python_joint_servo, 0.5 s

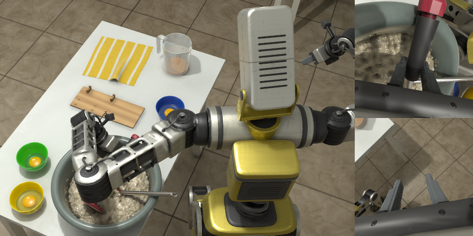R joints 86 79 -70 124 -88 73 13, 423 -266 257, 43 29 -85, 55 -84 0, 44. L joints 82 131 -103 122 -66 89 -52, 95 410 115, -19 -53 -82, -55 -64 54, 27. Torso joints 328. Base. Camera -686 296 1403, 60 -5 -80, -4 -100 3
right.servo_j([1.500, 1.385, -1.219, 2.168, -1.536, 1.277, 0.222])
right.gripper.move(0.044)
left.servo_j([1.429, 2.290, -1.798, 2.128, -1.151, 1.560, -0.900])
left.gripper.move(0.027)
torso.move(0.328)
base.move(0.000, 0.000, 0.000)

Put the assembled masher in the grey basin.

left.servo_j([1.429, 2.291, -1.788, 2.118, -1.139, 1.570, -0.910])
left.gripper.move(0.054)
